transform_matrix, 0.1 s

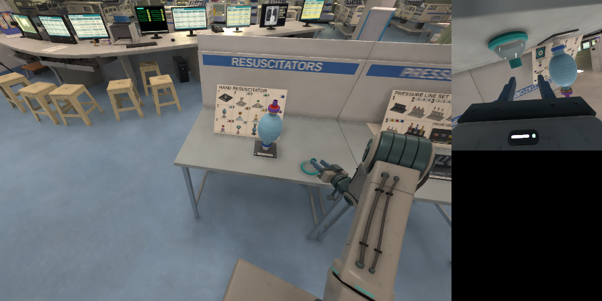R 703 22 102, 77 61 -21, -57 79 21, 46. Base. Camera -2 184 736, 65 30 -70, 42 -91 0
matrix: -0.295 -0.571 0.766 0.703 0.036 0.795 0.606 0.022 -0.955 0.206 -0.214 0.102; gripper: 0.046
base: 0.000 0.000 0.000

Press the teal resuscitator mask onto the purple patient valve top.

matrix: -0.171 -0.622 0.764 0.710 -0.077 0.781 0.619 0.004 -0.982 0.047 -0.182 0.081
